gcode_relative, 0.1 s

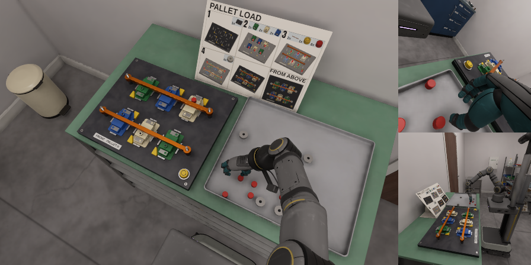R 411 86 64, 0 1 -100, -28 96 1, 30, tips 13 18 104, 20 61 105, 6 61 105. Base. Camera 162 25 869, 36 26 -90, 47 -88 -7

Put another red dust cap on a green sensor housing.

G91 G1 X0.7 Y-2.9 Z-3.5
